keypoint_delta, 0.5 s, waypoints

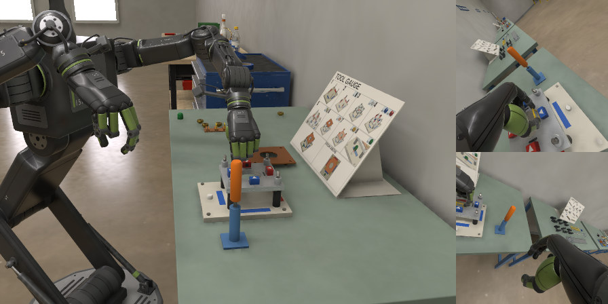R -209 272 710, 0 100 0, 90 0 -44, 41, tips 15 19 124, 24 75 125, 6 75 126, -10 40 66, -21 39 60. L 27 407 928, 0 100 0, -15 0 99, 10, tips 15 -29 124, 15 -64 126, 7 -44 69, -10 -41 62, -21 -40 56. Base. Camera 517, 1 37 93, 100 -2 0

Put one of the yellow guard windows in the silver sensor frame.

R500500500496500501504500498t500499500i500500500m499501500r500500500l500500500 L500504501501500489499500509t500497499i501502500m500500501r500500500l500500501 B500500500
